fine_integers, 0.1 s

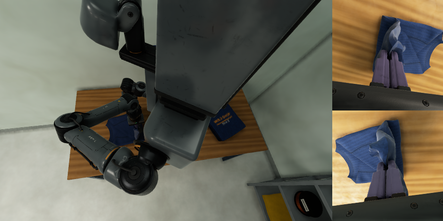R 366 -173 278, 0 0 -100, -79 -62 -1, 5. L 245 -38 278, 0 0 -100, 79 62 -1, 5. Base. Camera -10 259 1271, 11 -43 -89, -91 -40 8
36639,-17256,27830,-28191,13728,-38,531,24453,-3767,27763,-13713,-28236,75,502,0,0,0

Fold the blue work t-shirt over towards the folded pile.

35070,-18493,28230,-28208,13719,-30,0,22982,-5004,28163,-13695,-28248,64,661,-1,-7,2
